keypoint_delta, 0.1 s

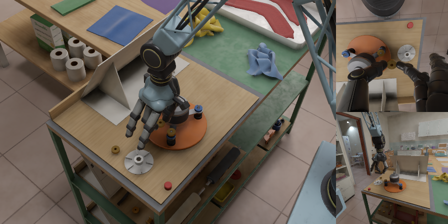R -24 934 748, -2 100 -3, -72 -4 -69, 22, tips 0 -24 175, 30 104 172, 0 21 178, -30 98 175. Camera 1102, 0 77 64, 100 0 0

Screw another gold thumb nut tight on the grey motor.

R484502556489500490510502511t500508498i500497501m500486496r500498500
